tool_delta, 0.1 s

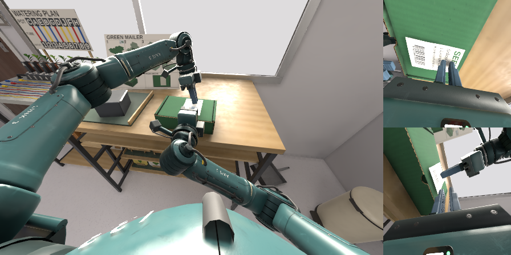R 8 262 360, 18 14 97, 2 -99 14, 12. L 14 286 481, 24 97 -4, 19 -1 98, 8. Base. Head 8 43. Camera 370, 0 68 73, 100 0 0

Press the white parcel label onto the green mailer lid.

R461522487500500500507 L501498500501500500501 B500500500 E499500
